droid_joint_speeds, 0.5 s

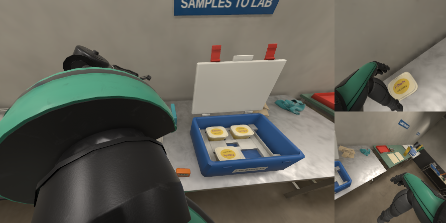R joints 122 31 -72 60 -102 101 -153, 546 -210 1502, 0 0 -100, 100 0 0, 96, tips 15 -12 123, 21 106 124, 4 106 125, -13 107 122, -28 104 102. L joints 58 100 -99 59 102 -29 29, 206 824 970, -4 -8 -100, -40 -91 9, 96, tips 15 11 123, 21 -105 124, 4 -105 125, -12 -106 122, -28 -103 103. Torso joints 399. Base. Head 62 42. Camera 45 74 1465, 34 66 -67, 88 -47 -1

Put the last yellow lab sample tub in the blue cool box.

[0.00, 0.00, 0.00, 0.00, 0.00, 0.00, 0.00, 0.00, 0.000, 0.000, 0.000, 0.000, 0.000, 0.000, 0.000, 0.000, 0.000, 0.000, 0.000, 0.000, 0.000, 0.000, 0.000, -0.08, -0.25, -0.26, -0.26, 0.45, 0.22, -0.22, 0.00, 0.000, 0.000, 0.000, 0.000, 0.000, 0.000, 0.000, 0.000, 0.000, 0.000, 0.000, 0.000, 0.000, -0.003, -0.002, 0.000, 0.000, 0.000, 0.000, 0.00, 0.00]
